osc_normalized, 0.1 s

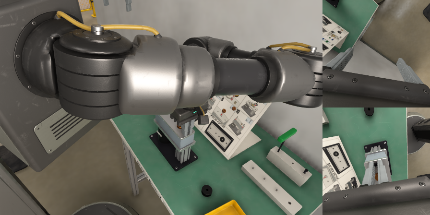R 361 -275 995, -1 -1 -100, -91 41 1, 9. L 582 188 1257, 0 0 -100, 0 100 0, 110. Base. Camera -92 -473 1554, 61 41 -68, 55 -83 0

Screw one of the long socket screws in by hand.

[0.000, 0.000, 0.000, 0.000, 0.000, 0.000, 0.72, 0.000, 0.000, 0.000, 0.000, 0.000, 0.000, -1.00, 0.000, 0.000, 0.000]
